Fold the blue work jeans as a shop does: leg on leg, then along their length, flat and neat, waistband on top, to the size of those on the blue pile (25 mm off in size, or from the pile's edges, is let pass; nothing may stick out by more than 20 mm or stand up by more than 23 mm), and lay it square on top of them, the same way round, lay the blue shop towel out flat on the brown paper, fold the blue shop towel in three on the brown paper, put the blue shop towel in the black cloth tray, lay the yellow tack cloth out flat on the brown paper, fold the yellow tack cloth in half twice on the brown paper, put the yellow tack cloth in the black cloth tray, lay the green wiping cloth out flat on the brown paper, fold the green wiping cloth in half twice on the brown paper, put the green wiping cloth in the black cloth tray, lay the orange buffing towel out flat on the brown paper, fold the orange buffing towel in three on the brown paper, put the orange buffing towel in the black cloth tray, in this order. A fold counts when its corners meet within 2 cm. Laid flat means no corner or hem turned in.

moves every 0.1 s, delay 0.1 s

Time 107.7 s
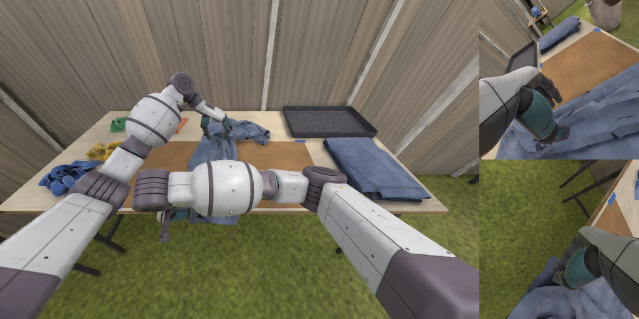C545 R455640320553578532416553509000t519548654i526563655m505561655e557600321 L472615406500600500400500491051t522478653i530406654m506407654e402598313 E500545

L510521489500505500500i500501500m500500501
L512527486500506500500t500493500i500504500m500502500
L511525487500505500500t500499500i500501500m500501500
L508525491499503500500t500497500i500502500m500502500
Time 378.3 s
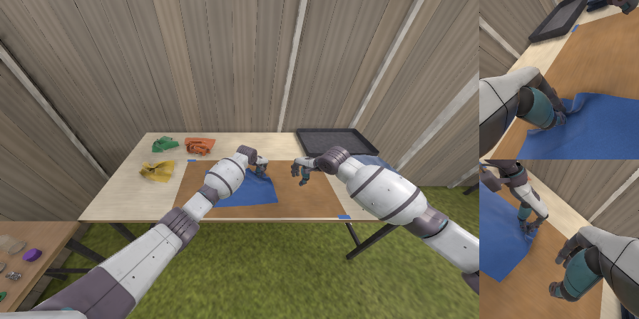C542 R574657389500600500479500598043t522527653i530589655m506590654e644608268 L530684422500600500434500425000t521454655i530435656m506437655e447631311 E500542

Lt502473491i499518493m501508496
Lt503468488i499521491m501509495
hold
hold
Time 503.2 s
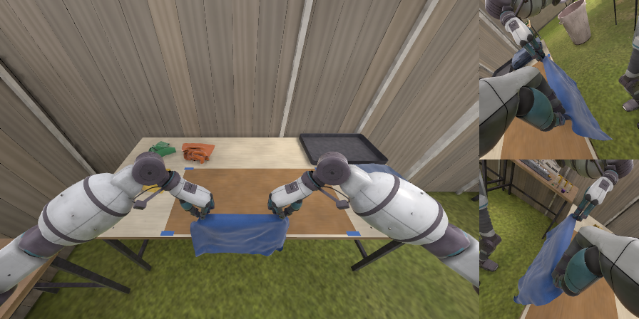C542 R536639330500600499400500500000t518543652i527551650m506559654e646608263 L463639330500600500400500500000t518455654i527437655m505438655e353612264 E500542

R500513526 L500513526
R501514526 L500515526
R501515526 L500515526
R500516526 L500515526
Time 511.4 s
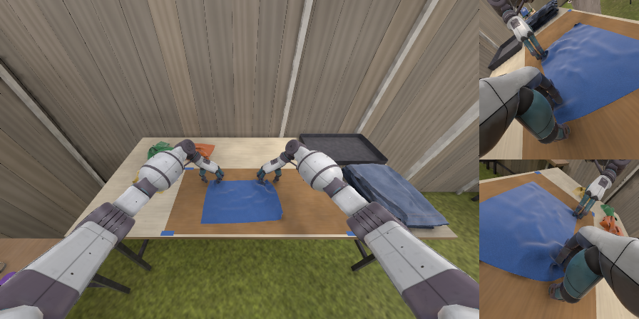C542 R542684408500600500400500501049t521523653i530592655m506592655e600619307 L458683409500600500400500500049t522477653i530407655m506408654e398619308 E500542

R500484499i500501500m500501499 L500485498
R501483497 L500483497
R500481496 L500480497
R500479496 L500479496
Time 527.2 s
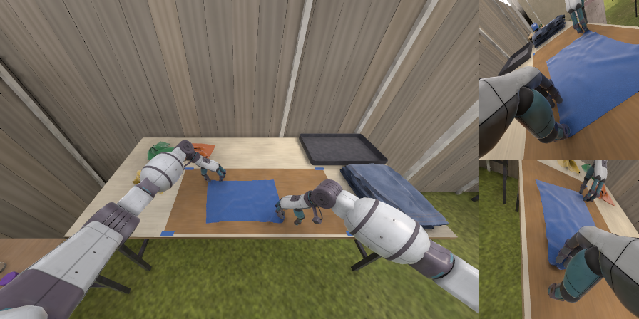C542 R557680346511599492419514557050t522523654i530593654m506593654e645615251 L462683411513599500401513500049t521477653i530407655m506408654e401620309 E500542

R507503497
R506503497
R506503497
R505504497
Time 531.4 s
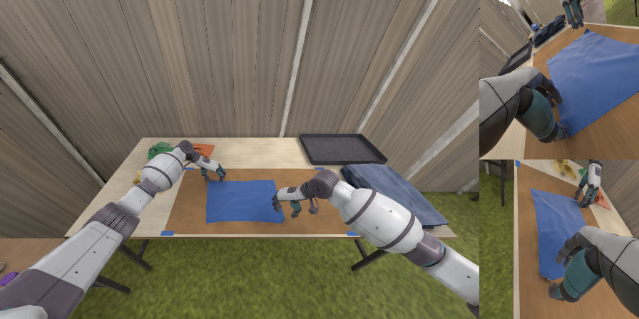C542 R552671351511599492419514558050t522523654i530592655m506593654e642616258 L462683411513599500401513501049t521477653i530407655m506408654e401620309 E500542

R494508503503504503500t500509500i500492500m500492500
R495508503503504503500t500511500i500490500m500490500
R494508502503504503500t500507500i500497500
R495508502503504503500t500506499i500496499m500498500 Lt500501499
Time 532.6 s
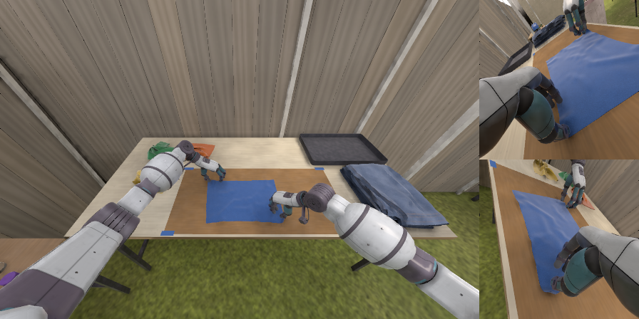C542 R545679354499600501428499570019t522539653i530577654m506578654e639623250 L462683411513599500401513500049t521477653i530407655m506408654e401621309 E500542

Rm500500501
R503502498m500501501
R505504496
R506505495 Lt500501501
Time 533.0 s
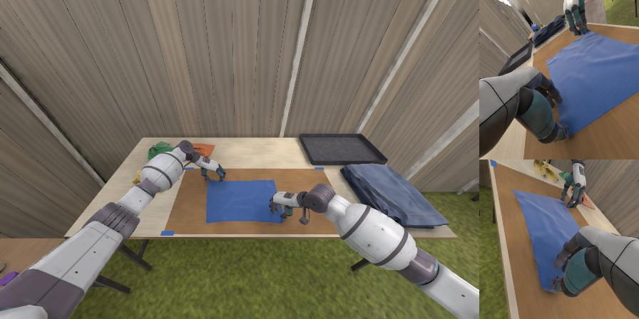C542 R546679353500600501428499570020t522538653i530578654m506578655e639623250 L462683411513599500401513500049t521477653i530407655m506408654e402620309 E500542

R506505495
R506505496
R505506496
R505506496
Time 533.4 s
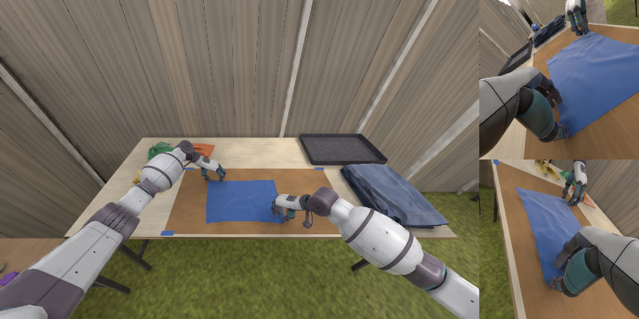C542 R549681351499600501428499570021t522538653i530578654m506579655e641622247 L462683411513599500401513500049t521477654i530407655m506408654e401620309 E500542

R505505496
R504505497
R502505498 Lt500502500
R501505499
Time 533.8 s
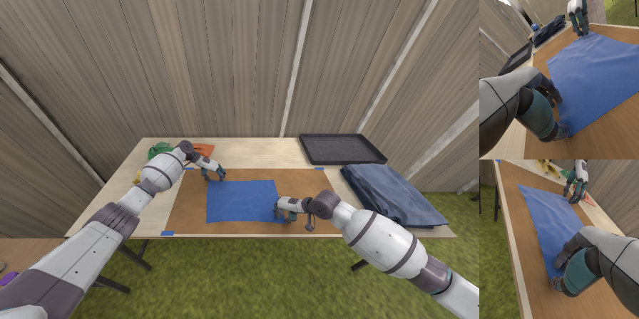C542 R551684349499600501428499570021t522538653i530578654m506579655e642621245 L462683411513599500401513500049t521477654i530407655m506408654e401620309 E500542

R501504500
hold
Rt499500501 Lt500502499
Rt499499501
hold
R500504500t499500500i500499500m500498499
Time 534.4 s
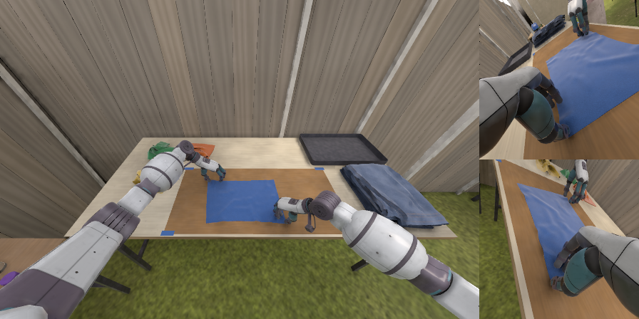C542 R551684349499600501428499570020t522539653i530578654m506579655e643621245 L462683411513599500401513500049t521477653i530407655m506408654e402620309 E500542

Rt500504500i500496500m500494500 Lt501501501
hold
Rt500504500i500496500m500495500
Rt500504500i500496500m500497500
Rt501508498i500496499m500497499
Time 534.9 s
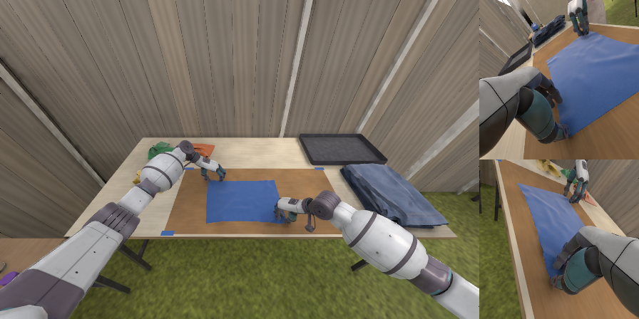C542 R551684349500600501428499570012t522541653i530575654m506573655e642621245 L462683411513599500401513501049t521477653i530407655m506408654e402621309 E500542

Rt501517495i500490497m500494498
Rt502518494i499490496m500493497
Rt501511497i500494498m500496499
Rt500503499i500498499 Lt501501501
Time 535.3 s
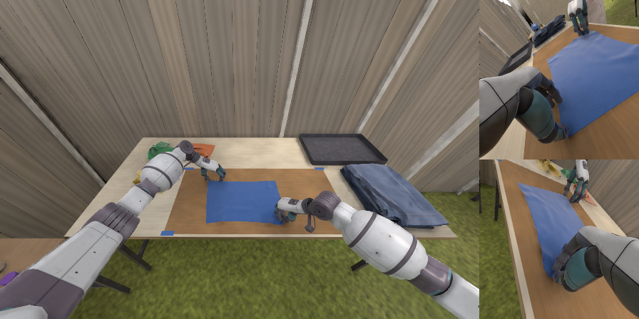C542 R551685349500600501428499570000t522554650i530567652m506567653e642621245 L462683411513599500401513500049t521477653i530407655m506408654e402620309 E500542

Rt501500500i500499500m500501501
Rt500499500i500499500
Rt500495501i500502501m500504501 Lt501502500
Rt500488502i500508501m500510501
Rt500484503i500512502m500513502
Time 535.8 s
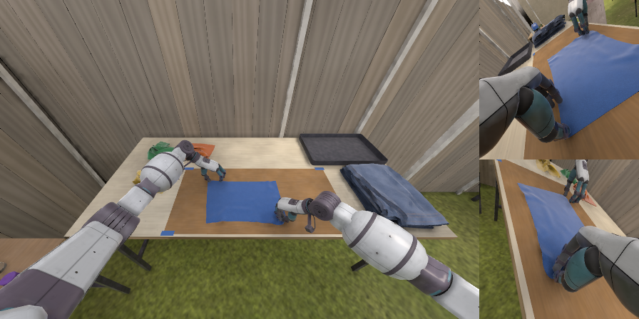C542 R551685349499600501428499570000t521551651i530567653m506567653e642621245 L462683411513599500401513501049t521477654i530407655m506408654e401620309 E500542

Rt500485503i500513502m500512502
Rt500487502i500511502m500509502
Rt500489501i500508501m500506501
Rt500490501i500504500m500505500
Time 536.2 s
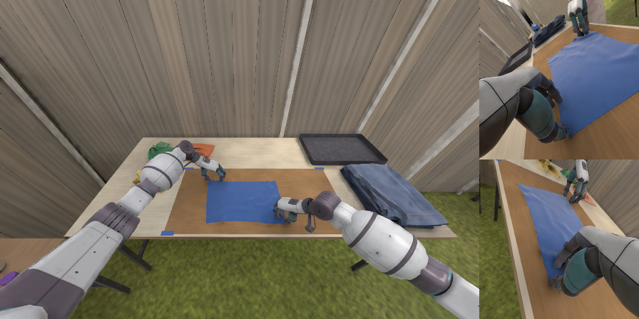C542 R551684349499600501428499570021t521539653i530581655m506580654e643621245 L462683411513599500401513501049t521477653i530407655m506408654e402620309 E500542

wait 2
Rt500499500i500500501m500500501
Rt500505500i500497500m500497500
Rt501511498i500493498m500495499
Rt501512498i500493498
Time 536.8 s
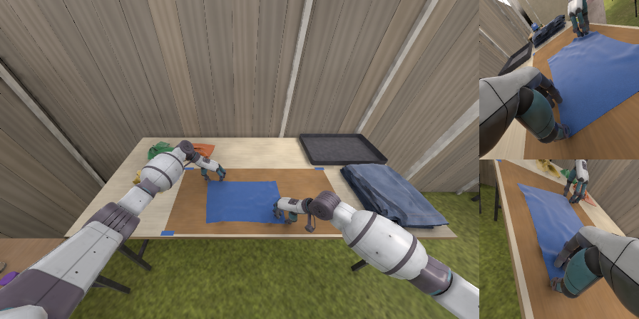C542 R551684349499600501428499570022t521538652i530580654m506581654e642621245 L462683411513599500401513501049t521477653i530407655m506408654e402620309 E500542

Rt501508498m500497499
Rt500501500i500499500m500499500
Rt499497501i500502501m500500501
Rt499495501i500503501
Rt499495501
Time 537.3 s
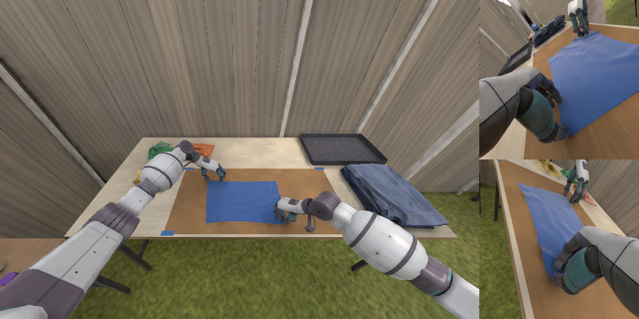C542 R551685349499600501428499570010t522546651i530575653m506578653e642621245 L462683411513599500401513501049t522477653i530407655m506408654e402620309 E500542

Rt500495502i500502501
hold
hold
R500500500
R500497500
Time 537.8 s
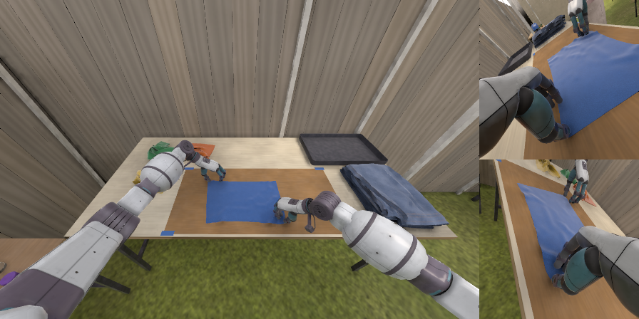C542 R551684349499600501428499570014t522544652i530577654m506578654e642621245 L462683411513599500401513501049t522477653i530407655m506408654e402620309 E500542

R500493501
R499490502t500496500i500501500
R496486503t500495500i500503500m500502500
R494482505 Lt500501500
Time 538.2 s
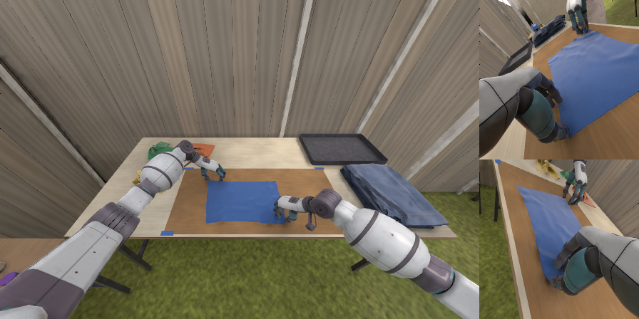C542 R550681349500600501428499570018t522539653i530578654m506578654e643620245 L462683411513599500401513501049t522477653i530407655m506408654e401620309 E500542

R493479507
R493480507
R495489504
hold
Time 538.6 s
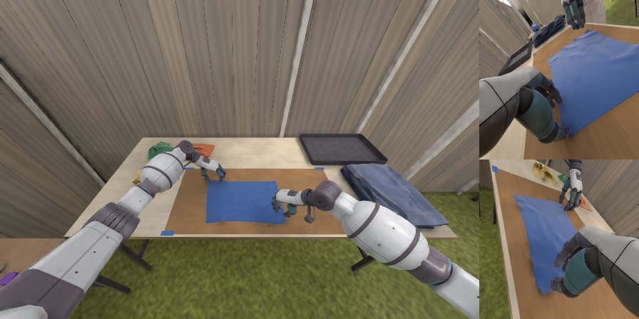C542 R548672352500600501428499570024t522536653i530580654m506580654e642619249 L462683411513599500401513500049t522477653i530407655m506408654e402620309 E500542

hold
hold
L500496500
R500500500 L500490498
L500485488
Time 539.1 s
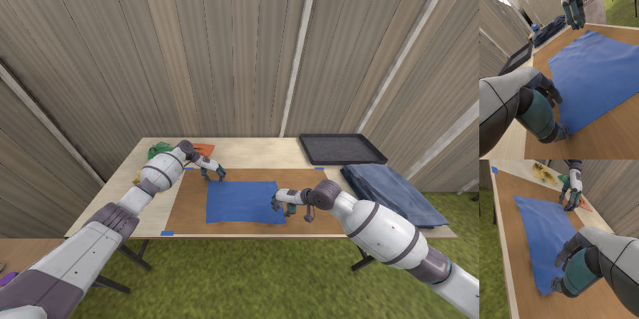C542 R547672352499600501428499570024t522536653i530580654m506580654e642619249 L462681410513599500401513501050t521477653i530407655m506408654e401620309 E500542

L499485477t500499500
L499486471
R500501499 L499487470500499499500
R500504500 L502495467500493499500
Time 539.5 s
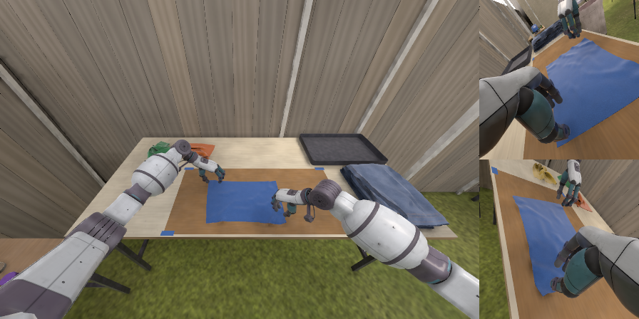C542 R548672352499600501428499570024t522536653i530580654m506580654e642619250 L462674401513599500401513500049t522477653i530407655m506408654e393623302 E500542

R501508500 L505503462499487499500
R501508499 L506505459499484499500
R500507498 L506503459500484499500
R500508498 L506504459500485499500
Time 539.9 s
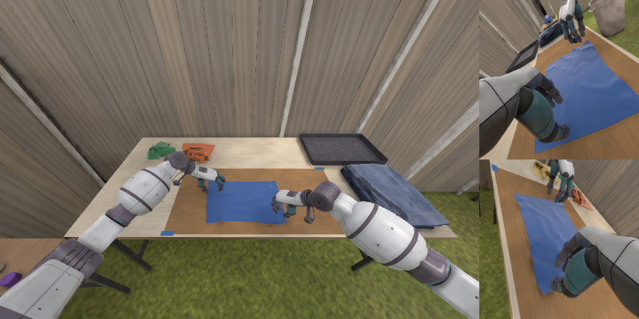C542 R548674352499600501428499570024t522536653i530580654m506580654e642620249 L463675384513599503403513481049t522477653i530407655m506408654e382629285 E500542

R501509498 L506505459500485499500
R501508499 L506505459500484500500
R501508498 L507504459499484500500
R500508498 L506504459500485499500
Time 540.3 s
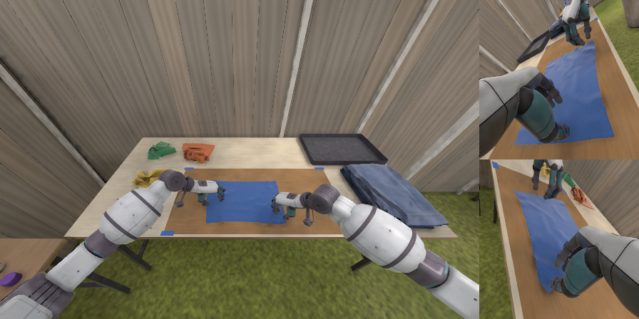C542 R548678351499600501428499570024t522536653i530580654m506580654e642621248 L466676366512599506410513458049t522477653i530407655m506408654e372633265 E500542

R500508498 L505505462500486499500
R500508499 L503507477500491500500
R501508500 L502508493
R501508502 L501510500
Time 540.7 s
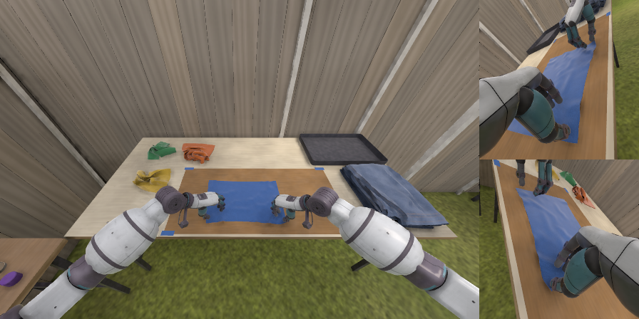C542 R548681351499600501428499570024t522536653i530580654m506580654e641622248 L468678354511599508419514443049t522477653i530407655m506408654e369636250 E500542

R500508501 L500511501
R500507500 L500510501
R500506499 L500508499
R500504499 L500505499
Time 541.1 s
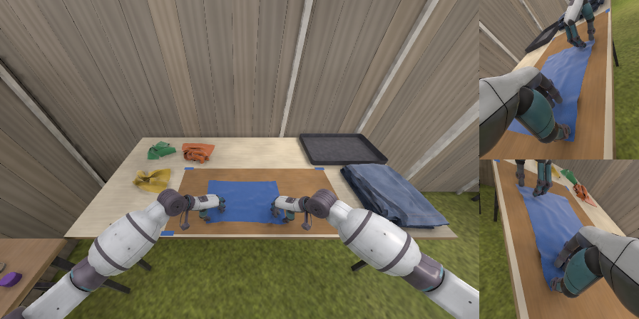C542 R548684351499600501428499570024t522536653i530580654m506580654e641622246 L468683354511599508419514443049t521477653i530407655m506408654e370637248 E500542

hold
hold
Rt500499501m500500501 Lt501501500
hold
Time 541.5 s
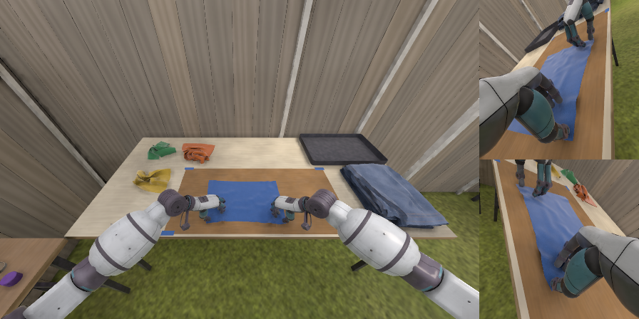C542 R548684351500600501428499570023t521537653i530580654m506580654e640623247 L468683354511599508419513443048t521476653i530407655m506408654e370637249 E500542

Ri500500501 L497503500t501502500
Rt501498501 L495503500
Rt501498500 L493503499t501503501
L493502499t501504501
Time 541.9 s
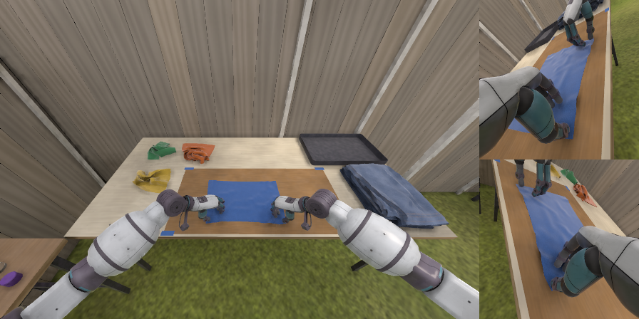C542 R548684351500600501428499570023t521537653i530580655m506580655e640623247 L467683354511599508419513443046t522474652i530407655m506408654e369636248 E500542

Rt501498500 L493502499t500505501
Ri500501500 L493502498t500506501
Rt501498501m500501500 L492502498t499506501
L493503499t499506501
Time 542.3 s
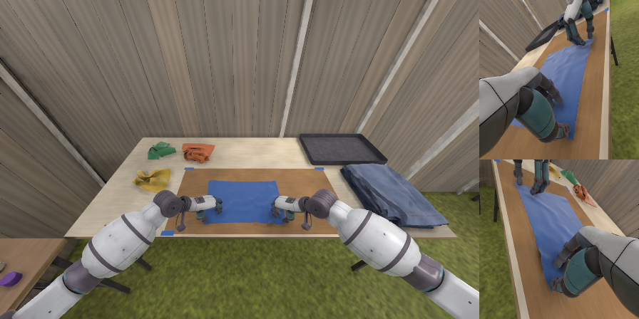C542 R548684351499600501428499570023t521536653i530579655m506580655e640623247 L464683353511599508419513443047t522475653i530407655m506408654e367635247 E500542

Ri500501500 L496503500t499506501
hold
L499503500
Rt501497501 Lt499505500
hold
R500503500t502496500 Lt498505500
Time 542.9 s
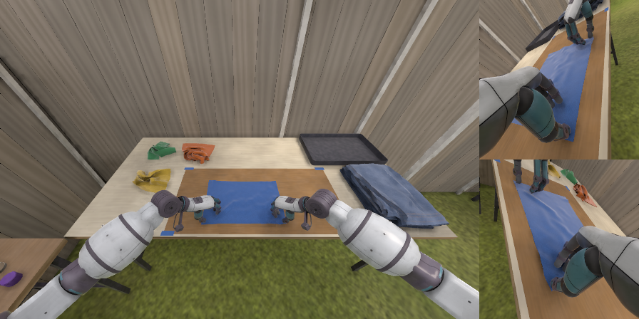C542 R548684351500600500428499570023t521537653i530580655m506580655e640623247 L462683353511599508419513443049t522477653i530407655m506408654e366634246 E500542

R500500500 L500499500
R500495500 L499494500
R500488503 L498488501500499500500
R499482506t499502500 L496484502499498501500t500498500
R498479510500501500500 L492481503498497502500t501496500
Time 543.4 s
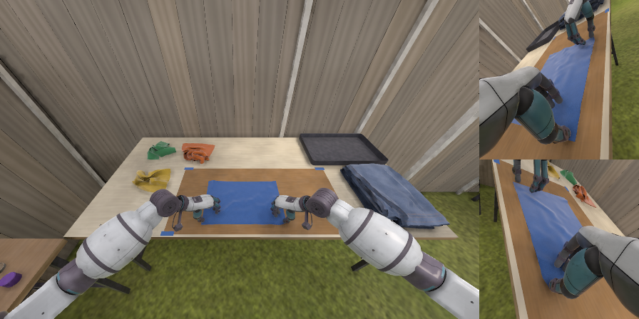C542 R548681351499600501428499570027t523533653i530580655m506580655e641622247 L462680353511599508419513443054t520481654i530407655m506408654e365633246 E500542

R498477514 L489476504498496502500
R497474516e495500515 L489474504497495503500
R496474515 L489474503497494503500
R497474516 L489474503497495503500
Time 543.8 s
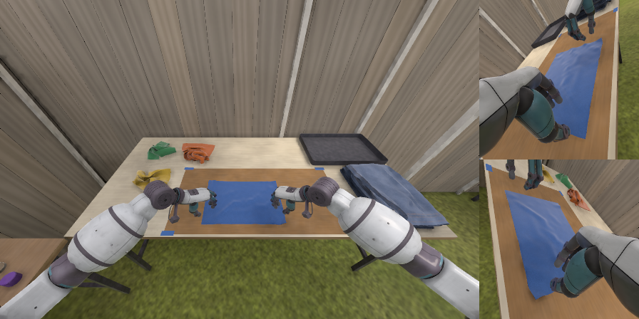C542 R547671357500600501429499570025t522535653i530580655m506581655e640621253 L458670354507600505422509438050t521478654i530407655m506408654e363630249 E500542

R497473516499501500500 L489475503497495504500
R497473516 L489475504497495504500
R497475514 L490477504497495503500
R498485509 L494485503
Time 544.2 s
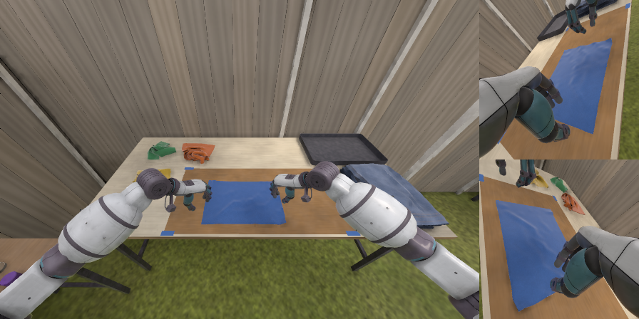C542 R546659364499600500430499571025t522535653i530580655m506581655e638620261 L453658356501600502427502431050t521478654i530407655m506408654e360626254 E500542

L497495501499499501500
R500501499
hold
Rt499499500i500502500m500502500
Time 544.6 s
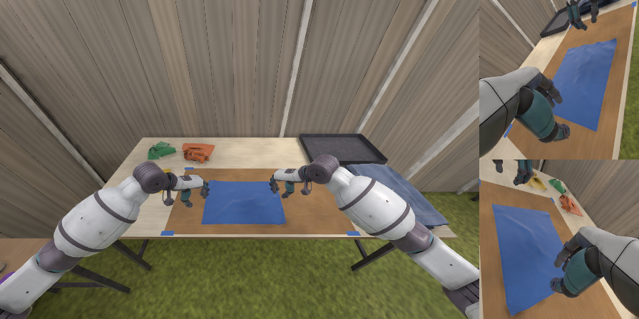C542 R545655366499600500430500571025t522535653i530580655m506581655e638619264 L451654357500600500429500429050t521478654i530407655m506408654e359624256 E500542

Rt499495500i500505500m500505500
Rt500492500i500508500m500508500
Rt500489500i500510500m500510500
Ri500508500m500508500
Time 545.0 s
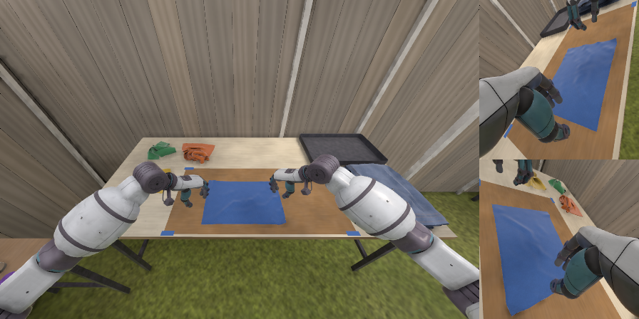C542 R545655366499600500430500571034t521531653i530585655m506585655e638619264 L451654357500600500429500429050t521478654i530407655m506408654e359624256 E500542

hold
hold
hold
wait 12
R483502509500504499500 L500502499500497500500
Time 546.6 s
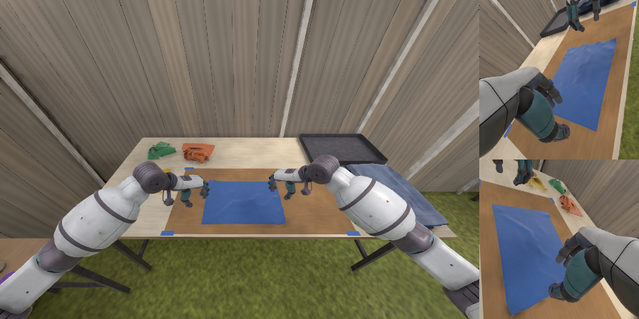C542 R545655366499600500430500571049t521523653i530593655m506593655e638619264 L451654357500600500429500429050t521478654i530407655m506408654e359624256 E500542

R466503517500508499500 L500503498500494500500
R458503521500510500500 L500504499500493499500
R458502521501510500500 L500503500500492499500
R459503521501509500500 L500504498500492500500
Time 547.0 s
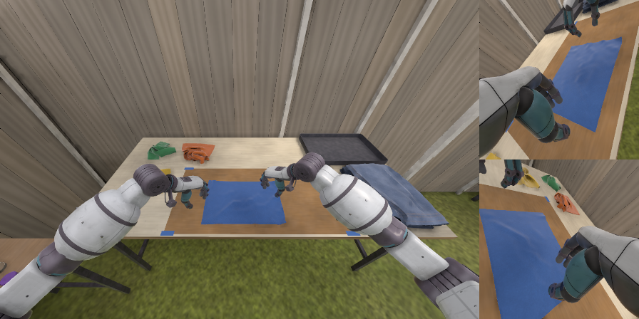C542 R534656372500600499437500577050t521523653i530593655m506593655e627626271 L451655356500600500434500424050t521478654i530407655m506408654e360626254 E500542

R459503520501509500500 L501504497500493501500
R459502520501509499500 L501504497500493500500
R458503519501509499500 L500504498500493500500
R458503520501510500500 L499504498500493500500
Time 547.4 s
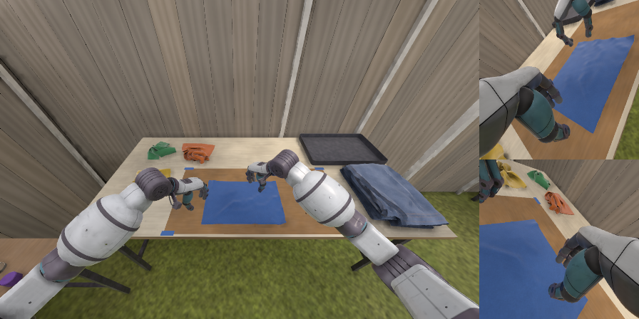C542 R516658381500600500448500585050t521523653i530593655m506593655e609634282 L451657355500600500444500417050t521478654i530407655m506408654e362629252 E500542

R458504520501510500500 L500503498501492500500
R458504521501509500500 L501504498501492500500
R459505520501509500500 L501504498500493500500
R461507516501509500500 L502506498500492500500
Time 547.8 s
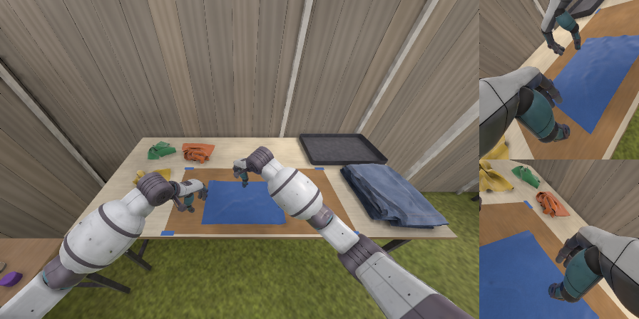C542 R498659390500600499461500592050t521523653i530593655m506593655e590638292 L451659354500600500454500411050t521478654i530407655m506408654e364632249 E500542

R463509512501509500500 L503507499500490500500
R464512509501510499500 L505509498500489501500
R465512508501510499500 L505509499501488501500
R465512508502510500500 L505509499501488500500
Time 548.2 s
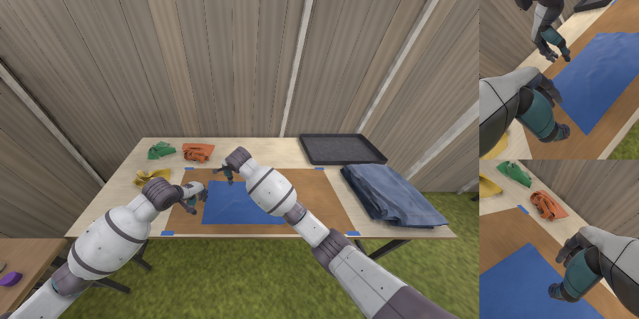C542 R482663396500600499474501597050t521523653i530593655m506593655e571640296 L452662354500600500467500406050t521478654i530407655m506408654e369637246 E500542

R465513508502510500500e465501505 L505509499500488500500
R465513508501509500500 L505509498500488500500
R466513509501509500500 L506509499501488501500
R466514509501509500500 L506509499501489501500
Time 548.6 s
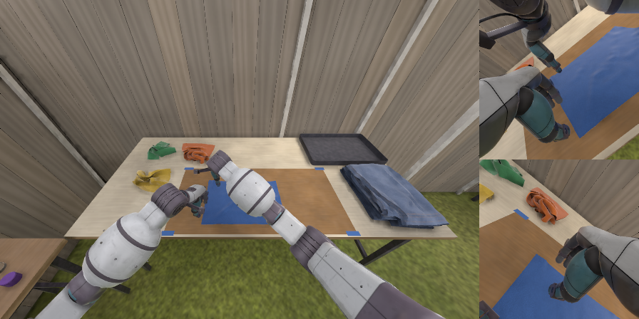C542 R467669400500600500489500599050t521523653i530593655m506593655e555640299 L454666353501600500485500401050t521478654i530407655m506408654e377643243 E500542

R468513508501509500500 L505509499500490500500
R480514505 L503506499500494500500
R493516502501502500500 L501503500
R501518500 L501502500
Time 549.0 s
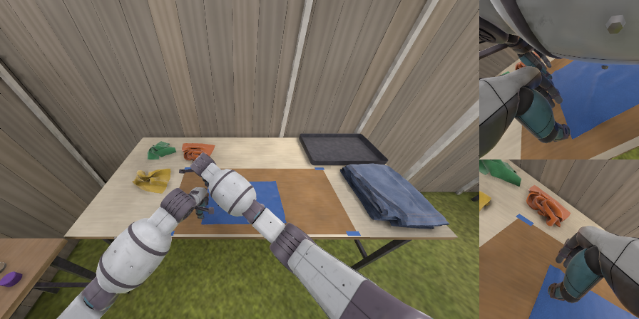C542 R455675403500600500500500600050t521523653i530593655m506593655e541639300 L456669353501600501499501400050t521478654i530407655m506408654e384648242 E500542

R501516500501500500500 L501502500
R500510500
hold
hold
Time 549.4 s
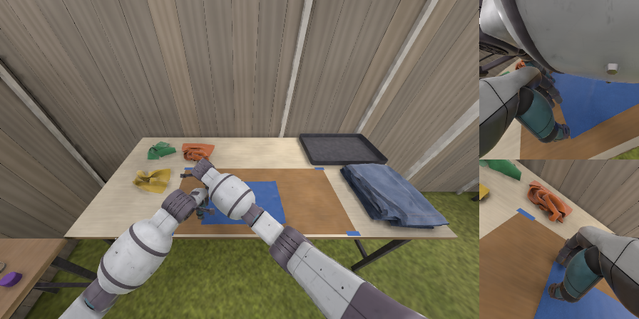C542 R454681403500600501501499600050t521523653i530593655m506593655e540640298 L456670353500600501499501400050t521478654i530407655m506408654e384648241 E500542

hold
R501504500e506498504
R500507500e508496507
R501509500e507496506
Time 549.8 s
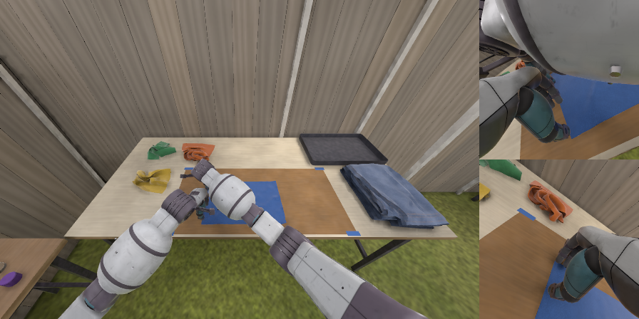C542 R454682403500600501501499600050t521523653i530593655m506593655e541640299 L456670353500600501499501400050t521478654i530407655m506408654e384648241 E500542

R500507500
R500504500e504498503
hold
R501503500
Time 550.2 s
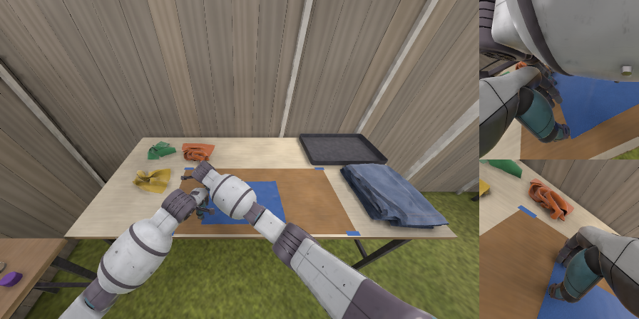C542 R454684403500600501501499600050t521523653i530593655m506593655e543638301 L456670353500600501499501400050t521478654i530407655m506408654e384648241 E500542

hold
Rt500503500i500498500m500498500
Rt500506500i500495500m500495500
Ri500494500
Ri500495500m500495500 L500500501
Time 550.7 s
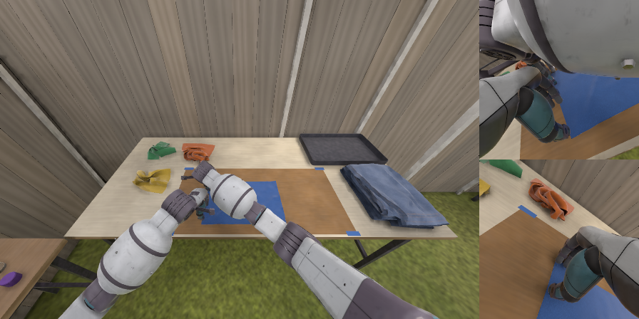C542 R454684403500600501501499600047t521524653i530591655m506591654e543638302 L456670353500600501499501400050t521478654i530407655m506408654e384648241 E500542

Rt500506500i500494500m500495500
Ri500494500m500495500
Rt500506500i500494500m500495500
Rt500507499i500494500m500495500
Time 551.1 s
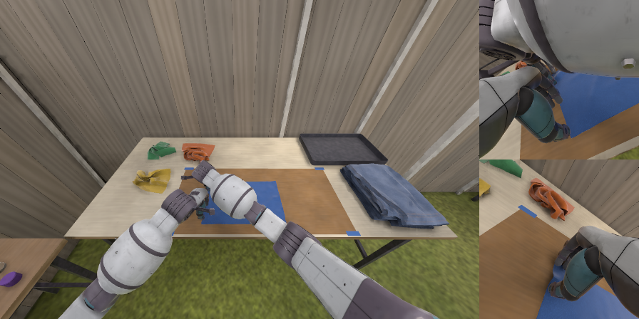C542 R454684403500600501501499600038t521526654i530583655m506585654e543638302 L456670353500600501499501400050t521478654i530407655m506408654e384648241 E500542

Rt500508499i500494500m500495500
Ri500494500m500495500
Rt500506500i500494500m500495500
Rt500506500i500494500m500495500
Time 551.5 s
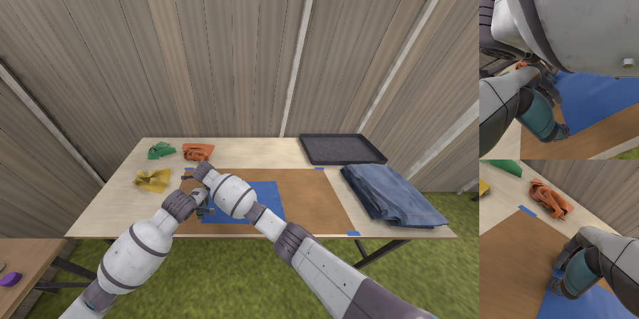C542 R454684403500600501501499600026t521531653i530576655m506579654e543638302 L456670353500600501499501400050t521478654i530407655m506408654e384648241 E500542

Ri500494500m500495500
Rt501508500i500494500m500495500
Rt501508500i500494500m500495500
Rt501509499i500493499m500495500
